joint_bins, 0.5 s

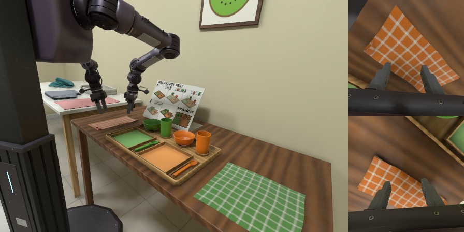R joints 71 37 -99 93 -63 -11 41, 443 -119 97, -2 15 -99, -98 -20 -1, 57. L joints 86 24 -126 104 -40 -12 86, 389 36 89, 5 -23 -97, 98 20 0, 56. Torso joints 843. Base. Camera -496 -600 415, 93 19 -31, 22 -97 7

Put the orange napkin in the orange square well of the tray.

112 127 137 137 137 110 189 138 123 124 135 95 122 162 53 139 126 128 128 128
